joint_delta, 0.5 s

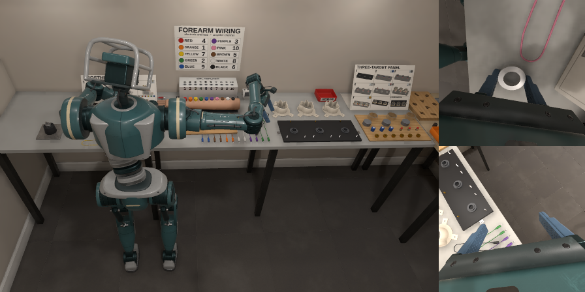R joints 98 97 -94 92 -124 108 -81, 266 -688 1051, -29 -49 -82, -92 38 9, 110. L joints 77 1 -110 89 -103 70 2, 359 -65 813, 0 0 -100, 100 -1 0, 52. Torso joints 429. Base. Camera -1033 -260 2120, 70 -9 -71, -7 -100 6

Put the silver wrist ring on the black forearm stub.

R499505502522508502501500 L518507514519514515503490 B500500500
